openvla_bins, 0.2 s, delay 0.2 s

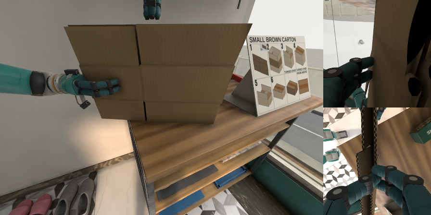R -21 -212 244, 0 85 53, 1 -53 85, 0, tips 0 -2 143, 12 0 145, -12 1 144. L -136 -70 332, 100 0 -1, 1 -53 85, 4, tips 0 10 145, 12 -11 146, -12 -12 146. Base. Head -3 32. Camera 256, 0 -85 -53

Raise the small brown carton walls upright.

127 134 124 128 128 128 0 128 128 128 128 128 128 128 128 128 128 128 128 128 128 128 0 128 128 128 128 128 128 128 128 128 128 128 128 128 128
